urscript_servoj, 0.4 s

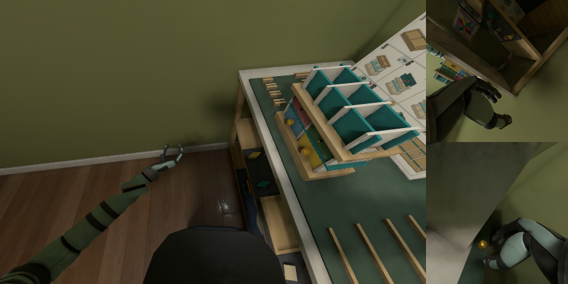R joints 7 79 27 54 122 -62 -31, 476 -739 858, 29 -7 -96, 96 -2 29, 32, tips 13 17 104, 18 62 106, 3 62 105. L joints 7 41 -26 107 -1 18 -70, 499 184 703, 100 -5 6, 5 100 0, 36, tips 12 -15 105, 18 -63 105, 3 -63 105. Torso joints 130. Base. Camera 219 1 1218, 52 3 -86, 4 -100 -1
servoj([0.1221, 1.3780, 0.4708, 0.9425, 2.1272, -1.0901, -0.5472]) # right
rq_move(153) # right
set_thumb([0.013, 0.017, 0.104]) # right
set_index([0.018, 0.062, 0.106]) # right
set_middle([0.003, 0.062, 0.105]) # right
servoj([0.1137, 0.7108, -0.4457, 1.8606, -0.0254, 0.3200, -1.2205]) # left
rq_move(142) # left
set_thumb([0.012, -0.015, 0.105]) # left
set_index([0.018, -0.063, 0.105]) # left
set_middle([0.003, -0.063, 0.105]) # left
set_torso([0.130])
set_base([0.000, 0.000, 0.0000])

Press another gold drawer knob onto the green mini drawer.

servoj([0.2064, 1.3832, 0.4034, 0.8948, 2.1157, -1.1023, -0.5393]) # right
rq_move(155) # right
set_thumb([0.013, 0.018, 0.104]) # right
set_middle([0.003, 0.061, 0.105]) # right
set_index([0.017, -0.063, 0.105]) # left
